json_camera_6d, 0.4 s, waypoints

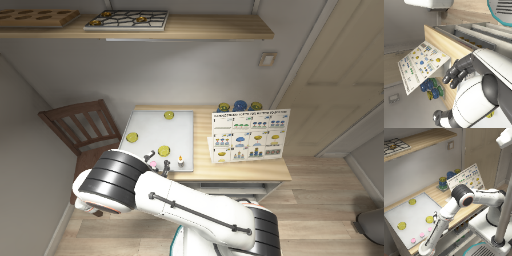R -152 147 709, 52 -80 30, 67 60 44, 65, tips 22 23 177, 34 109 178, 9 109 178, -14 57 93, -30 55 85. Base. Head 0 50. Camera 828, 0 -64 -77
{"arm": {"position": [-0.152, 0.147, 0.709], "rotation": [0.535, 0.028, -0.844, 0.666, 0.601, 0.442], "gripper": 0.065, "thumb": [0.022, 0.023, 0.177], "index": [0.034, 0.109, 0.178], "middle": [0.009, 0.109, 0.178], "ring": [-0.014, 0.057, 0.093], "little": [-0.030, 0.055, 0.085]}, "base": [0.000, 0.000, 0.000], "head": [-0.001, 0.881]}

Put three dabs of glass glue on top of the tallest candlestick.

{"arm": {"position": [-0.126, 0.167, 0.737], "rotation": [0.392, -0.424, -0.816, 0.859, 0.487, 0.160], "gripper": 0.065, "thumb": [0.022, 0.023, 0.177], "index": [0.034, 0.109, 0.178], "middle": [0.009, 0.109, 0.178], "ring": [-0.014, 0.058, 0.093], "little": [-0.030, 0.055, 0.084]}, "base": [0.000, 0.000, 0.000], "head": [-0.002, 0.881]}
